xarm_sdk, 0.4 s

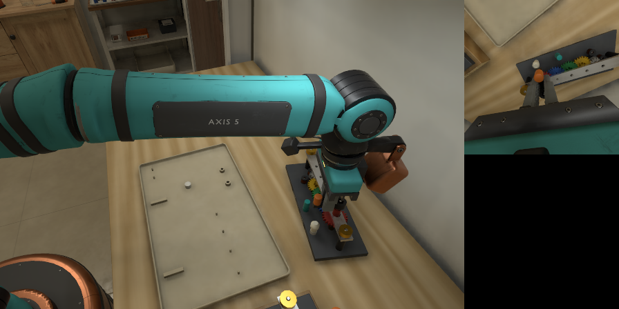R 904 -39 908, 0 0 -100, 19 98 0, 11. Camera 674 -363 1381, 10 72 -69, 98 -18 -4
arm.set_servo_cartesian([903.7, -39.2, 907.9, 179.7, 0.1, 169.1])
arm.set_gripper_position(84)

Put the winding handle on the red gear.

arm.set_servo_cartesian([903.3, -41.1, 903.4, 179.7, 0.0, 171.7])
arm.set_gripper_position(2)
